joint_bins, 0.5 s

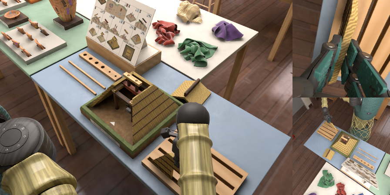R joints 95 128 89 139 -90 -94 -49, 258 -604 142, 0 -1 -100, 86 -51 1, 12. Torso joints 628. Base. Camera -172 -583 877, 68 16 -72, 24 -97 0

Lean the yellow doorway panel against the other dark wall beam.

124 121 163 125 156 107 134 16 128 128 128 128
